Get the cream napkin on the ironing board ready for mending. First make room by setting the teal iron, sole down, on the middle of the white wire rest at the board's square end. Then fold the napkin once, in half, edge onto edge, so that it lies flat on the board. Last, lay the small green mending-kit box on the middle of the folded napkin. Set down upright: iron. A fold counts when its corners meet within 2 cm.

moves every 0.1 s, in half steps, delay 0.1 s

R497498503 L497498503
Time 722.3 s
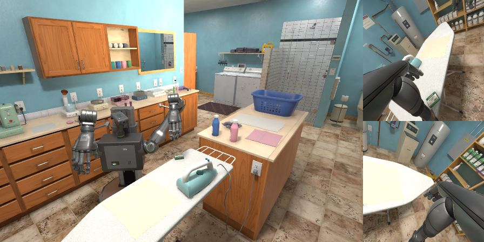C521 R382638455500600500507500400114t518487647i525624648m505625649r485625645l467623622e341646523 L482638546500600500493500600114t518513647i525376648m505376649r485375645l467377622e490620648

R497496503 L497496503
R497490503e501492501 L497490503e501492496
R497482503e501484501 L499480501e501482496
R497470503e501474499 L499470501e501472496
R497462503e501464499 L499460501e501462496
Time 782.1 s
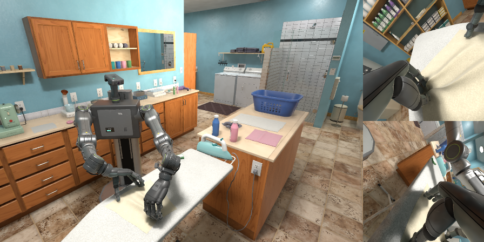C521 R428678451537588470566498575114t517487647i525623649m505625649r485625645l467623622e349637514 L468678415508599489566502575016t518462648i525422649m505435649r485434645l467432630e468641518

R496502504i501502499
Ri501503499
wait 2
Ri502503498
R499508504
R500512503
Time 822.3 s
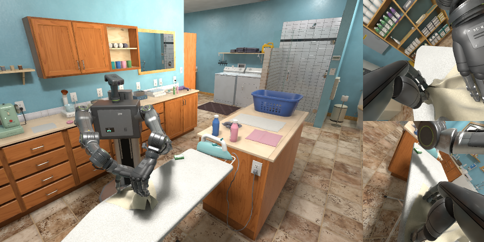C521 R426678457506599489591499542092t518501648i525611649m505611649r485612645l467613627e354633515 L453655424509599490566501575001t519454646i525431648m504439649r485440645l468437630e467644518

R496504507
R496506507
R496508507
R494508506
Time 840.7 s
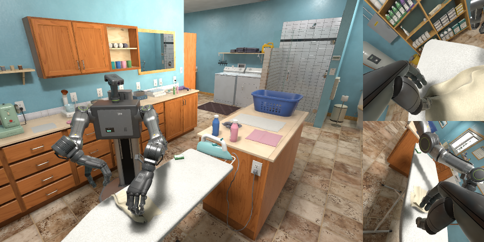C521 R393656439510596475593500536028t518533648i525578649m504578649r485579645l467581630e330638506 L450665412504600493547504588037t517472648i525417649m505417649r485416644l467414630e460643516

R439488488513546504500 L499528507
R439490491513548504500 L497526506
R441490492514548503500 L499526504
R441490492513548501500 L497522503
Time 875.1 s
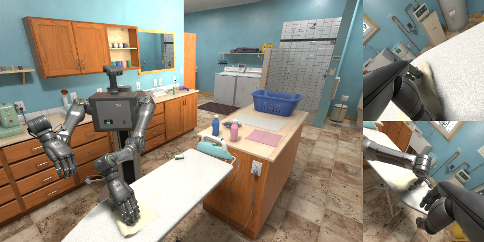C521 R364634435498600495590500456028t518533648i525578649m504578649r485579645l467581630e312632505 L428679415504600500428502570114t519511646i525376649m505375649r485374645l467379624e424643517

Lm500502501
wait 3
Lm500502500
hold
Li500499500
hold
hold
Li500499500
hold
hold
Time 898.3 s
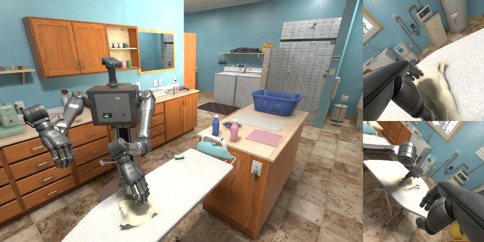C521 R365621435498600496590500456031t518532648i525580649m504580649r485581645l467583630e312618505 L437667430502600499429502571112t518508648i525380649m505378649r485377645l467380624e433650527

R528512505496480501500 L501486490511524500500t500489500i500510500m500510500r500510500l500508503
R538518507493472501500 L503482486513534498500t500489500i500510500m500511500r500511500l500507503
R545520508493468501500 L501478482516542498500t500490500i500510500m500511500r500511500l500508503
R548522508492464500500 L501478482516546498500t500495500i500504500m500511500r500511500l500508502
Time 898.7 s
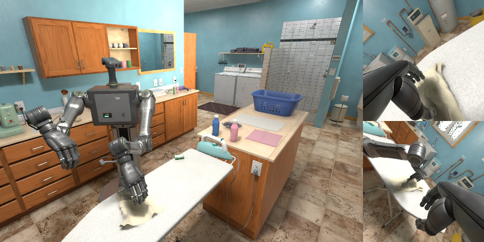C521 R369623435498600493595500468034t518530648i525581649m504581649r485582645l467584630e315618505 L438665428503600505440498580083t518493648i525394649m505391649r485390645l467390628e435646525

R548524508492464500500 L503476480516546498500t500496500i500504500m500505500r500504500
R550524509490464499500 L504476482514546500500t500501500i500499500m500499500r500504500
R551526511490464499500 L504476482513548501500t500496500i500503500m500499500
R552524512489464497500 L507476484510548501500t499500500i500501500m500502500r500501500
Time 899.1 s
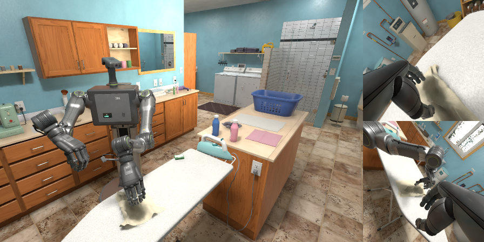C521 R378628436500599487599499488034t518530648i525581649m504581649r485582645l467584630e320617506 L438662425506599513463490592074t518490648i525398649m505397649r485398645l467397630e439639521

R553526515489464497500 L507476484509548503500t500498500m500501500r500501500
R553526515489466497500 L510476484506548503500t500492500i500504500m500504500
R553526515489466497500 L508474483506548503500t501500500i500501500m500502500
R554524516490466496500 L510474481503548503500t500502500
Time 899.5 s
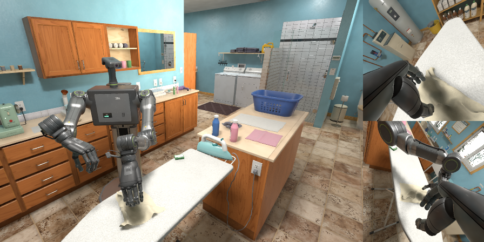C521 R387632437504598482600497508034t518530648i525581649m504581649r485582645l467584630e325617507 L440658422509598516490485598066t518484648i525402649m505400649r485400645l467397630e443632519

R554524519489464494500 L511474483500548503500
R554524519489464494500 L513472481496548504500
R555526521487464493500 L515472481494548506500
R554526522487466493500 L517470480492548506500
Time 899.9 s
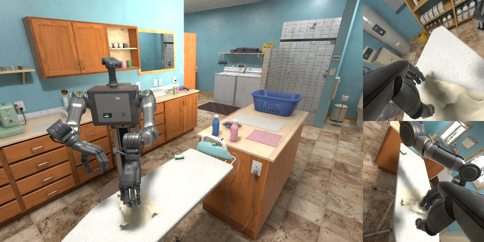C521 R397636439511597477596496528034t518530648i525581649m504581649r485582645l467584630e330616508 L442655418512598514518484597070t518488648i525401649m505400649r485400645l467397630e447624516

R554528525487466493500 L518472481490548507500
R555528526487466493500 L517470480485546507500
R555526526486468492500 L520470480482544507500
R553524526489470492500 L518472479482540507500
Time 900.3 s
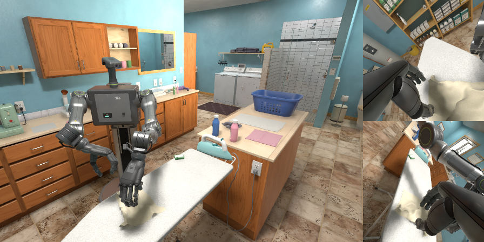C521 R406641443519594473588495547034t518530648i525581649m504581649r485582645l467584630e336616510 L445650414511599505544490589070t518488648i525401649m505400649r485400645l467397630e452617515

R544520524489474492500 L518474481483534506500
R534516519491478494500 L513480487486526506500
R521510515493486496500 L508484494489518503500
R510504510497492497500
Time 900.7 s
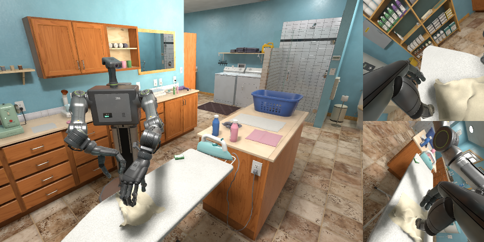C521 R414645445527592471580495559034t518530648i525581649m504581649r485582645l467584630e340616512 L448647410508599494561500580070t518488648i525401649m505400649r485400645l467397630e456610514

R503500508 L500494503496504501500
hold
hold
hold
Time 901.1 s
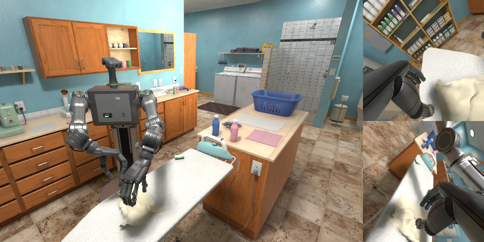C521 R416645446528591471579495561034t518530648i525581649m504581649r485582645l467584630e341616512 L449646409507599491563502578070t518488648i525401649m505400649r485400645l467397630e457609514

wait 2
L496498507
R496498507 L496496510
hold
L494496509
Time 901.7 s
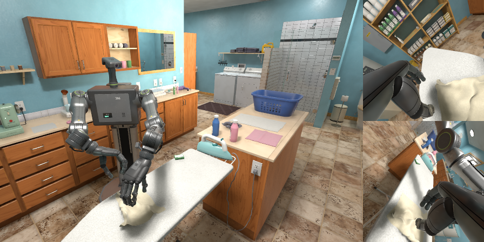C521 R416646446528591471579495561034t518530648i525581649m504581649r485582645l467584630e341616512 L449646409507599491563502578070t518488648i525401649m505400649r485400645l467397630e457609514

hold
R496496504 L496498507
hold
hold
R497506506e503496497 L497504506e493492496
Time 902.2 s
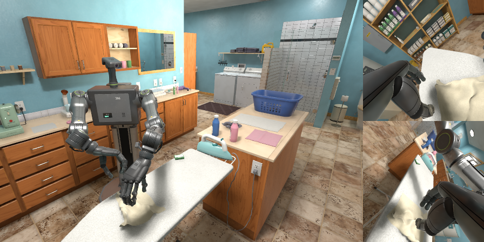C521 R415645446528591471579495561034t518530648i525581649m504581649r485582645l467584630e341616512 L448646410507599491563502578070t518488648i525401649m505400649r485400645l467397630e457610515

R497520506e503512497 L497520506e491508494
R497540506e501530499 L497540506e491526494
R497558503e501542499 L497558506e493540496
R497562503e501546499 L497562506e493544496
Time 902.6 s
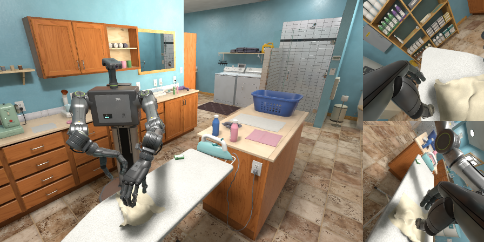C521 R415648447528591471579495561034t518530648i525581649m504581649r485582645l467584630e341619512 L449649410507599492563502578070t518488648i525401649m505400649r485400645l467397630e457613515

R496558504e501544499 L497556506e493542496
R497550506e501540499 L497548506e493538496
R497544506e503538497 L497542506e493534496
R497542506e501536496 L497542506e491534494
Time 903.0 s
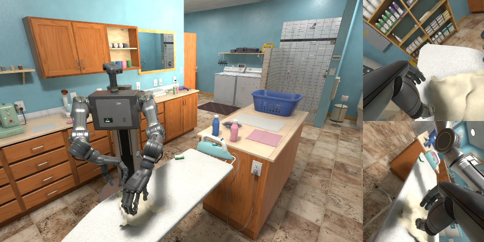C521 R415659446528591471579495561034t518530648i525581649m504581649r485582645l467584630e341629512 L449660410507599492563502578070t518488648i525401649m505400649r485400645l467397630e457622515

R496532504e501530496 L497532506e493528493
R497518503
hold
hold
